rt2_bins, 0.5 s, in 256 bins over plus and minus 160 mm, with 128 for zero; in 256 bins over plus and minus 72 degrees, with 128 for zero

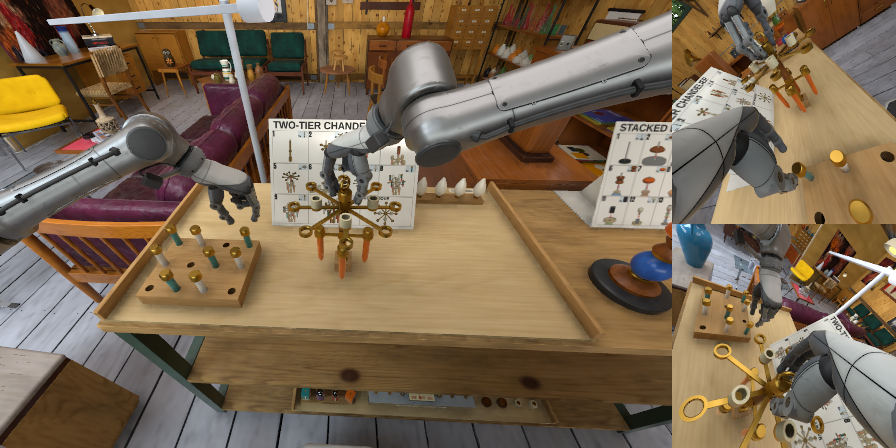R 555 2 1037, 0 -2 -100, 62 79 -2, 37, tips 14 24 134, 25 77 135, 7 77 135, -11 43 71. L 582 245 938, 0 0 -100, -26 97 0, 21, tips 14 -25 135, 16 -78 136, 7 -47 80, -11 -44 71. Base. Camera 139 4 1334, 74 3 -67, 4 -100 0

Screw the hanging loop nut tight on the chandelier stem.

0 129 128 128 128 128 215 164 128 128 128 128 128 128 128 128 128 128 128 128 128 128 128 128 128 128 203 128 128 128 128 128 128 128 128 128 128 128 128 128 128 128
